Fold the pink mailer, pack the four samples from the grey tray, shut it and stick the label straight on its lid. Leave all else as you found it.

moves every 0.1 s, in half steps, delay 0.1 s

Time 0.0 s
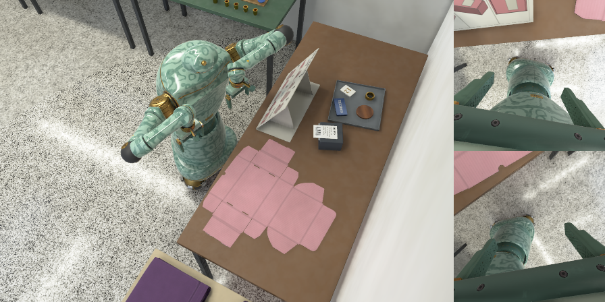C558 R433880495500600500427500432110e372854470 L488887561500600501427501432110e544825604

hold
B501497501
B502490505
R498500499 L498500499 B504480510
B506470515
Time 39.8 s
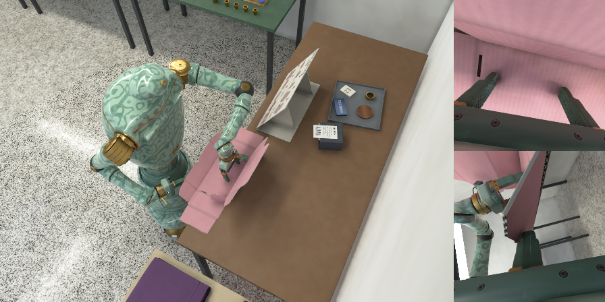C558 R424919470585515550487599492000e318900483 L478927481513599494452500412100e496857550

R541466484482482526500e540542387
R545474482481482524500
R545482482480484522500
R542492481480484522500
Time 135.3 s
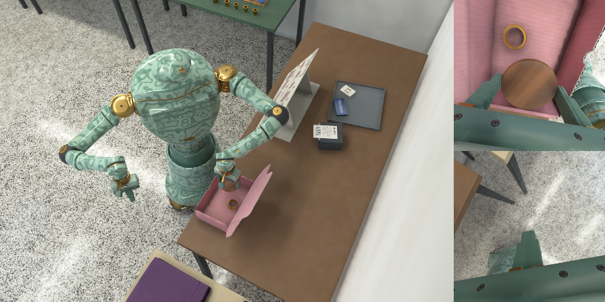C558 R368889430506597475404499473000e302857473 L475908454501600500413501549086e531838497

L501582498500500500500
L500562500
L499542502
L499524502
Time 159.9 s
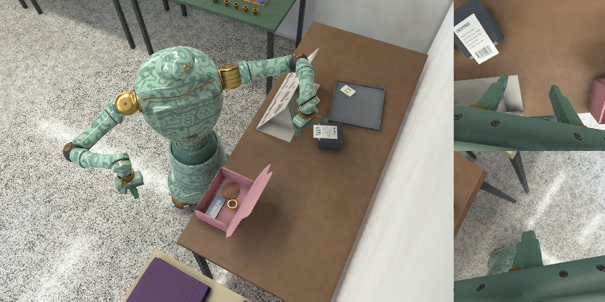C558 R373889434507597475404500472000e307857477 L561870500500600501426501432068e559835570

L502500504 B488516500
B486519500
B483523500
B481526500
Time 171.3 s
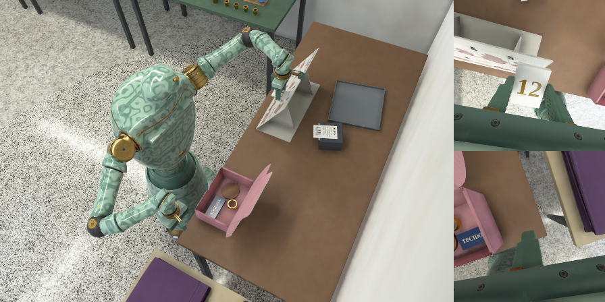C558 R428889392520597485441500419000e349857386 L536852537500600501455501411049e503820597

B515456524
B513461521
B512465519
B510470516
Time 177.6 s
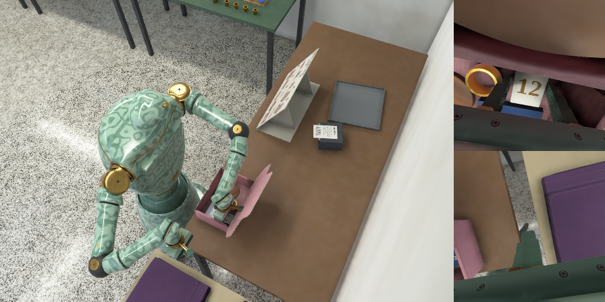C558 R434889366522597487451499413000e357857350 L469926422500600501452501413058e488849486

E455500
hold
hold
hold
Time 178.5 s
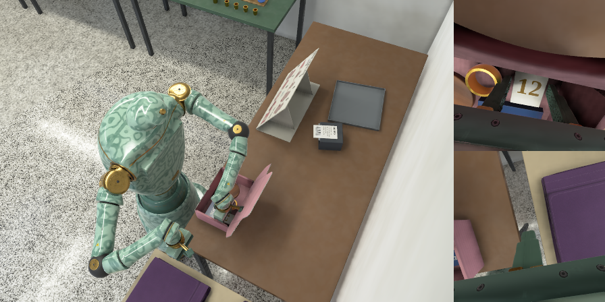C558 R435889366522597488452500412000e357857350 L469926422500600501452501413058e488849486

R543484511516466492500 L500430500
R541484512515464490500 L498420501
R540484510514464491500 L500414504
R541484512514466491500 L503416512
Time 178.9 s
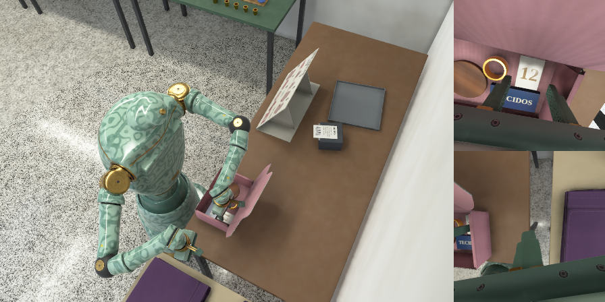C558 R444886368528596505476512404000e362860351 L469911422500600500451501413058e490840488

R541480512515466490500 L512426530
R539480512515466490536 L519442549
R538482511514466491500e546516509 L525460566
R539482512514466493500e552516511 L528474578500502500500
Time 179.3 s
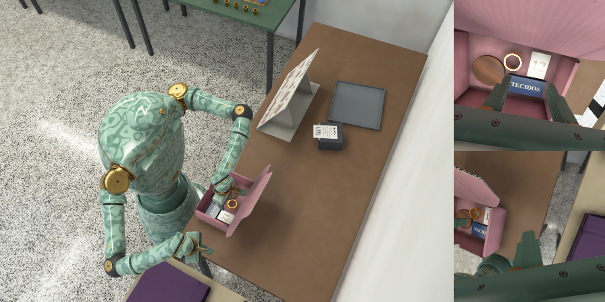C558 R452882370531592523502524403012e370863352 L472896429500600500451500413058e493829494

R541484512514464493500 L529482579495510503500
R538482511514464491500 L528482578487520506478
R536482512514466491500 L527482576483528506500
R536482512514466491500 L527484576480532505500
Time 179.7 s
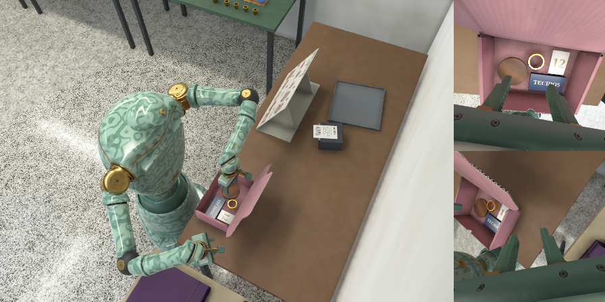C558 R461879372527587541529533410036e381865354 L478892445498600493443493418043e500827514

R538486511514466491500 L527484576480534505500
R540488510516466492500 L525482577480534505500
R539492512516466492500 L525480577479534508500
R535496514514466491500 L529480575479534508500
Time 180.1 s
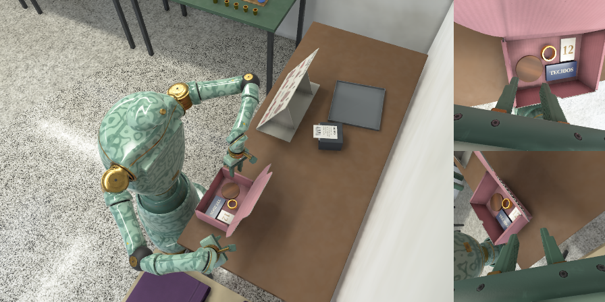C558 R469876375519580557552541425036e393863357 L484888461491597479425480437036e502833540

R526502512514468491500 L538478566480532505500
R517506508512470492500 L547476553480532505500
R506506504506480495500 L561474531478532506500
L572474512478532506500
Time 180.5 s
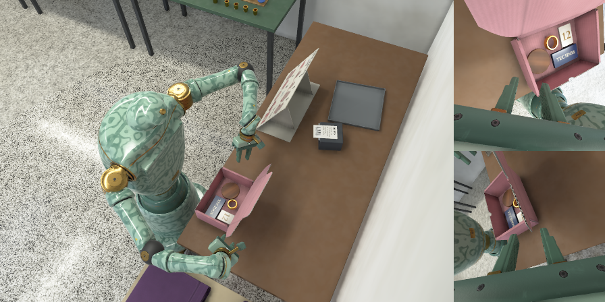C558 R475877377509573568570544444036e404860361 L493884473480593468414468460036e496838561

R500500500500500500500 L575474500480534505500
L575472495480534505500
L576470493478532506500
L576472493478532504500
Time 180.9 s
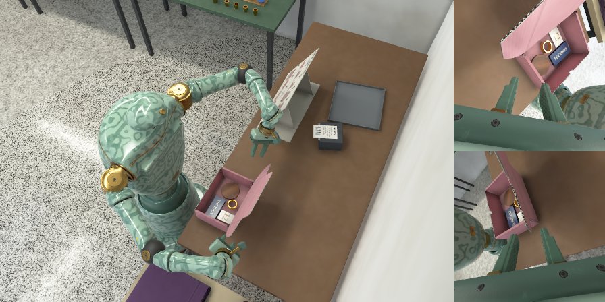C558 R475877377508573568571544445036e405860362 L510878473467586460409460488036e496840561

R498498501 L575476491479532503500
L571480486480532505500
L551492478480532505500
L530504475481530502500e511528426
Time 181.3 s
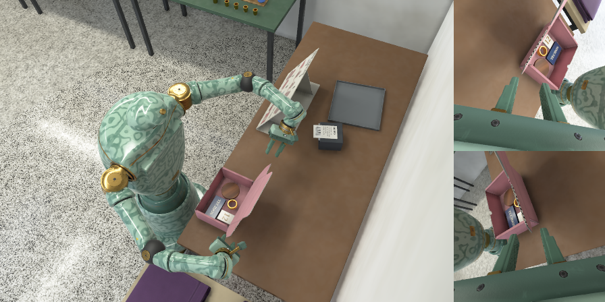C558 R475877377508573568571544444036e405860362 L525873471453577457412456517036e500841549

L510508484487518502500e505532454
L499506494496506500500
L497500499
hold
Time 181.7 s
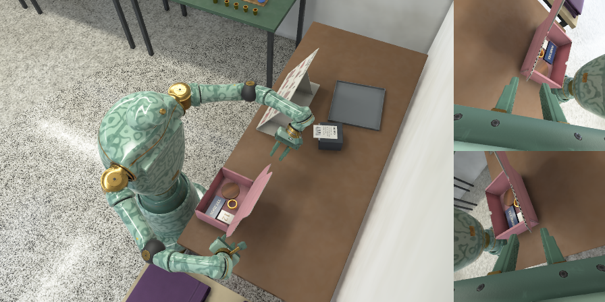C558 R475877377508573568571544444036e405860362 L527874468447573457415457530036e502846539

R500504504 L496504497
R501528526 L476526487
R503550547500500500494 L457548474502500499494
R503552549 L456550472
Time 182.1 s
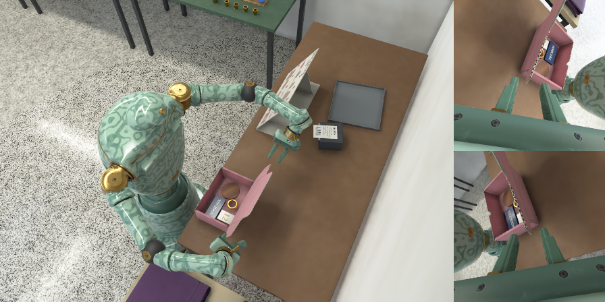C558 R475881381508573568571544445034e405862363 L524878465448573457415457530036e502847540

R502540537500500500482 L467538476500500500479
R497518521 L481518487
R493502512 L489504496
R492494506 L495496503
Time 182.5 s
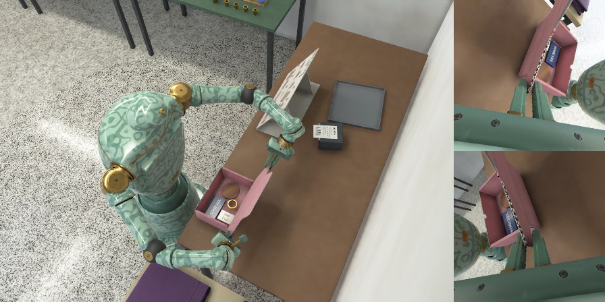C558 R475888387508573568571544444012e403870366 L518885461448574457415457530011e501853541

R491496504500500500496 L495496503500500500497
R493496503 L495496503
R495496503
hold
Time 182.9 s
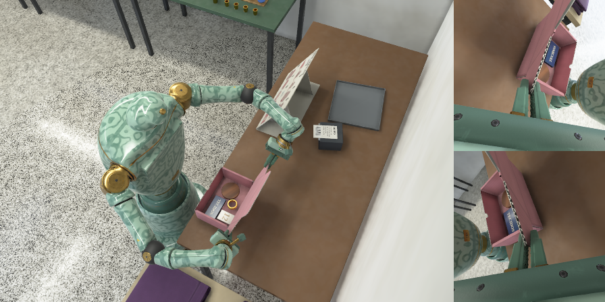C558 R474887388508573568571544444006e402870365 L517884462448574457415457530006e501853542

L498498501
R500498500500500500494 L498498501500500500495
hold
R498498501500502500500
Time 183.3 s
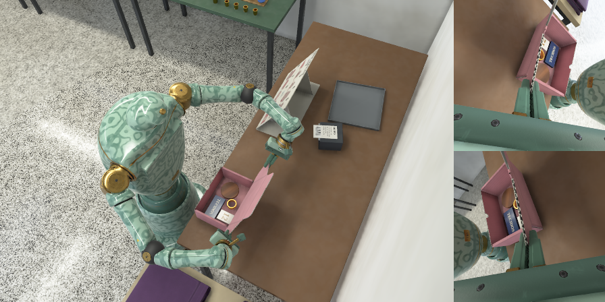C558 R474887388508573568571544445002e402870365 L517884462448574457415457530002e501853542

R495496504496510502500 L496496502504490498500
R494494505493520503500 L492494502509480496500
R498492505489526505500 L496492500511474495500
R506490504487530506500 L502492495513470494500
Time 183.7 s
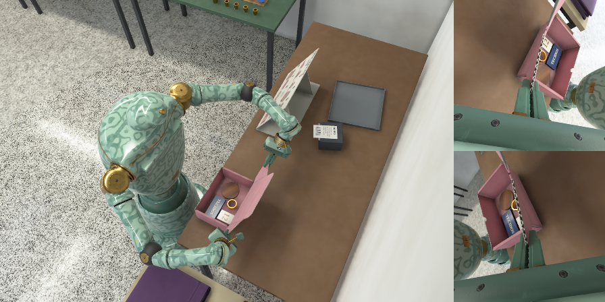C558 R473887389513576564564543436002e400871364 L517884462453576455412458520002e500852545

R512490501488532508500e496502497 L505492491514468493500
R511492504488532508500 L505492491514468493500
R512492506487532506500 L505492491514470493500
R512492506486530507500 L504492489514470491500
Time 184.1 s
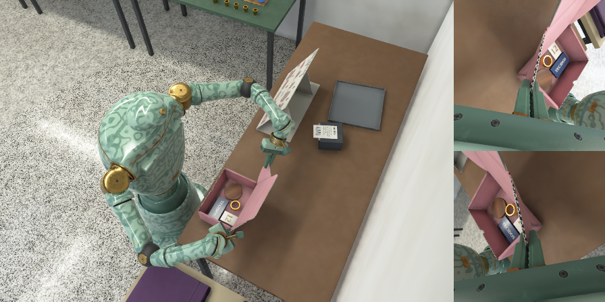C558 R475885389522582552545539420002e398871363 L518882460468583454408462495002e500850548

R513492505486530507500 L501492488512470492500
R510492506486530504500 L499494489511470490500
R505494511483528497500 L494494492508470485500
R500494513480526490500 L488494494503472479500
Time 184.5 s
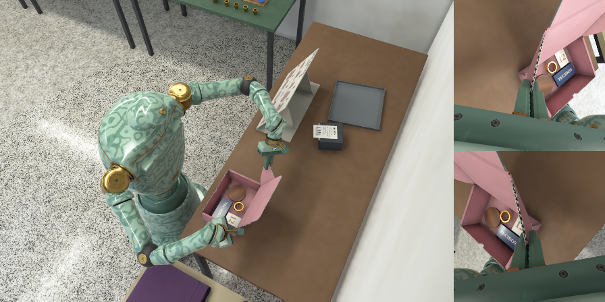C558 R478884390529588537524531408002e398869362 L518881458485588456409470471002e500846549

R497496517480526485500 L485496496500474476500
R497498517480528485500e490516502 L485498496498474477500
R499500516482528484500 L485500496498472477500
R499502516482526484500 L484502494496472478500
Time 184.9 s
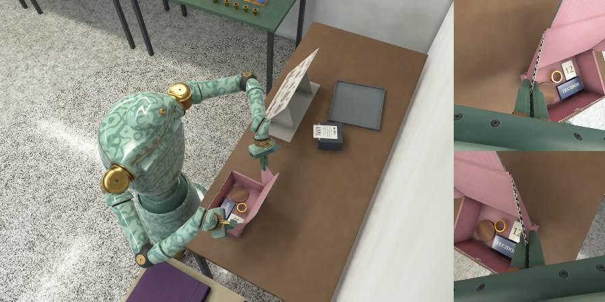C558 R478884394544588516505515401002e396871362 L515880457510589455413486453002e499844552

R501504515483526484500 L484504494494472478500
R501506515485528483500 L486504493495472480500
R502506514485528483500 L487506491493472481500
R505508515487528482500 L487508491492470479500
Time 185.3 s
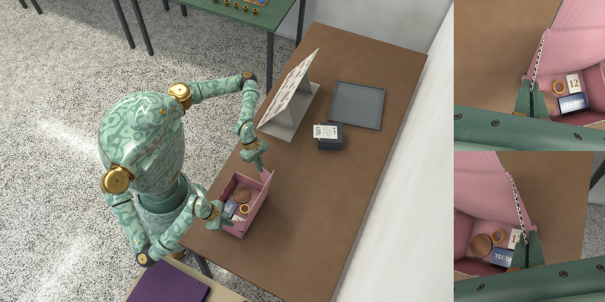C558 R478884397556583495485504401002e395874363 L512881456534583456424497435002e500844552

R505508515489530481500 L489508490491470480500
R505510515489530481500 L490510489490472483500
R508512516491528480500 L490510489490472483500
R510512515490528478500 L490512489487472482500
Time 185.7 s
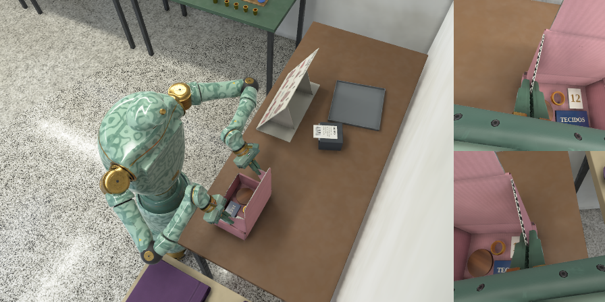C558 R479886400563573475464499407002e399878367 L510883454555573460440501420002e501846546

R509514514492528477500 L492514488487472482500e504516452
R508514512493524477500 L493516490485474483500e502520453
R504518509490514474500 L491520495484484476500e497532470
R500524504485504469500 L492524502484496470500
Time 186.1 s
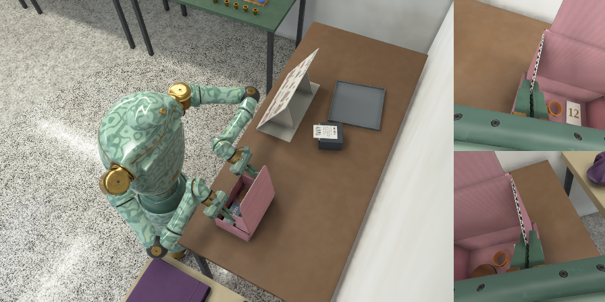C558 R481889402568560457446501416002e402884374 L508886452572560465458499409002e502850536

R496528502483498468500 L493528503485502467500
R498528501481496469500 L495530504485504467500
R502530499482496471500 L499530503485504469500
R501530497483494473500 L502528504487504468500e491530500
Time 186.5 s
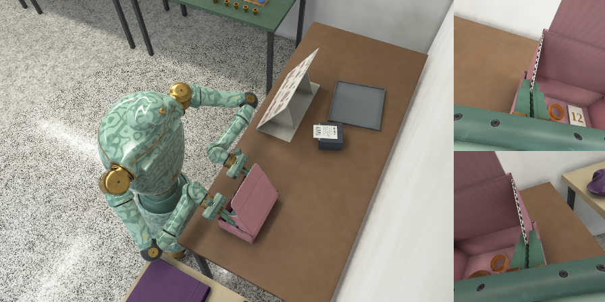C558 R481895403579536451447502415002e396886372 L507892453583536458456497410002e500860536

R501526497484494476500 L501526502489504472500e494522496
R503524496486496480500 L501522502492504477500e493520494
R504516498492498488500 L500514500496502486500
hold
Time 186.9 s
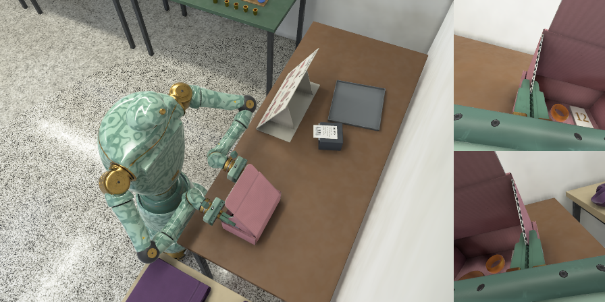C558 R481900402585515450450501414002e392887371 L508897453587516453453498412002e498866535

R500502500
hold
L498500501503500501516
L493498503
L480496509
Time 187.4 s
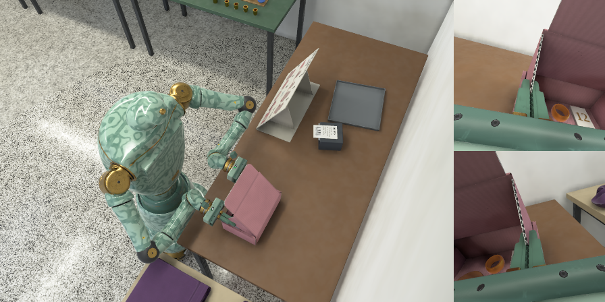C558 R481900402586515450450501414002e392887371 L507898453587515453453499412007e497866535

L455490526
L440486542500500500500
L478484566
L531486580500502500500
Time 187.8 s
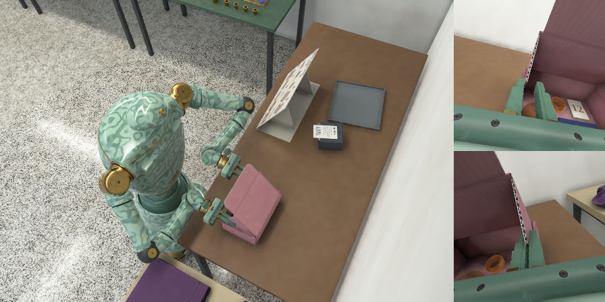C558 R481900402586515451450501413002e392887371 L498896460587517453453499412018e495871543

L571484575500514500500e503400623
L584480555502528499500e485386631
L579478527512532503500e474404608
L567482501525528506500e479426568
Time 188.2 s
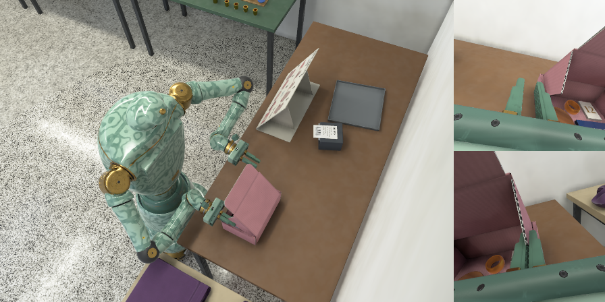C558 R481900402586515451450501413002e392887371 L511893473582516445444500417018e494855562

L563482488530526508500
L563480488532524507500
L560476491530524508500e489454519
L556472491530524508500e492458515
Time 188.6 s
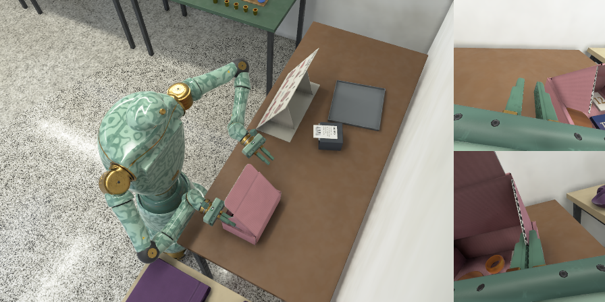C558 R481900402586515451450501413002e392887371 L527888472568534435428514432018e490839573

L546462489530526508500e498450496
L533450486530526508500e502438486
Re502496499 L517440485529524506500e502428481
L504436485531524505500e499420474
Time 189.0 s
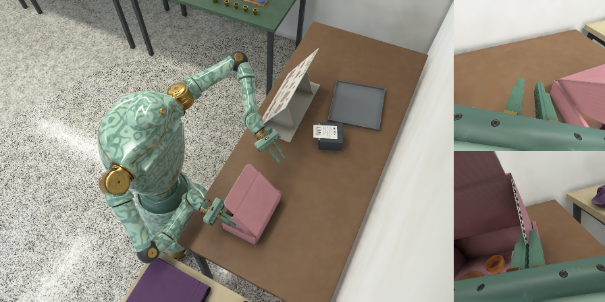C558 R481900402586515451450501413002e392887371 L535881469555550433417521448018e490830573

L494438483532524507500e499426470
L484440476532524507500e503442463
L473450466532526507500e510460455
L462464458532526507540e514464445
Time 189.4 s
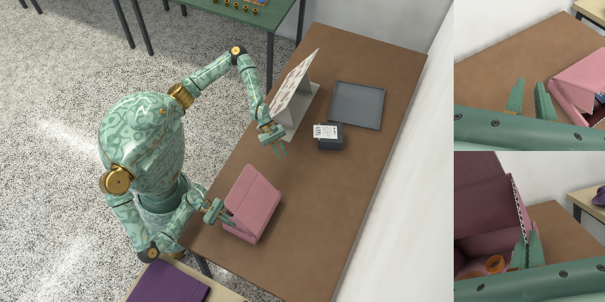C558 R481900402586515451450500413002e392887370 L535867465541566437409527469018e490816567

L456476450532526507540
L453482447532524507540
L453486447530524508530
L455488448530524508500
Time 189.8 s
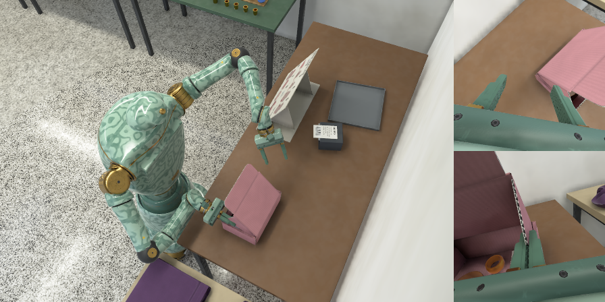C558 R481900402586514451450500413002e392887371 L527861455527581448404527493079e493807553

L455492448530524508500
L455496448529524506500
L455498446531524505500
L456500445531524505500
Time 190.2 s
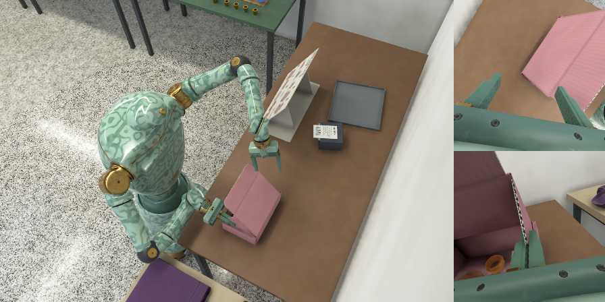C558 R481900402586514451450500413002e392887371 L517860444514592464404521516088e493802534

L458504445530524508500
L459506446529524506500
L458508449529524506500e482522396
L459512451529522506500e482540402
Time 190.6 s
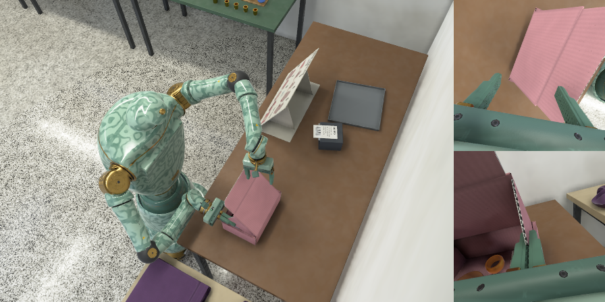C558 R481900402586514451450500413002e392887371 L507860431504599487408509539088e489802507

L469520466521516503500
L479522483512510501500
L490514498504504500500e499512485
Le504508498
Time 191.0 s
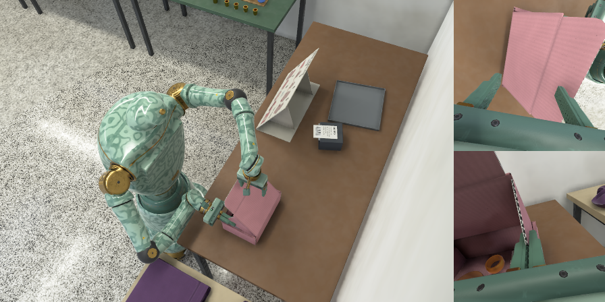C558 R481900402586514451450500413002e392887371 L501864424501600500413501549088e487807496

L500500500500500500500
hold
hold
L477524513
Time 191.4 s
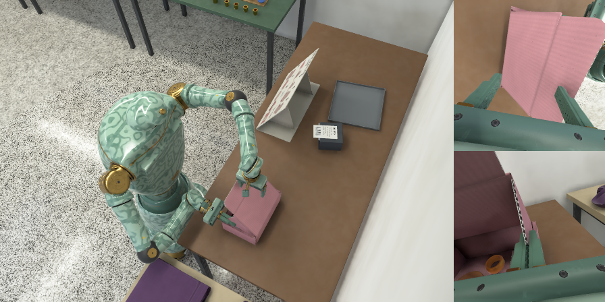C558 R481900402586515451450500413002e392887370 L501865424501600500413501550088e487808496

L458548524
L463556524
L478556515
L488558508
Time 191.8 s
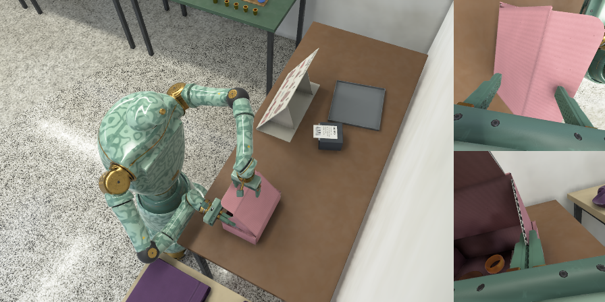C558 R481900402586514451451501413002e392887370 L495872427501600500413501549088e490809500

L495556504500500500491
L504552500498500496500
L514544496495500489485
L514534496491500480500
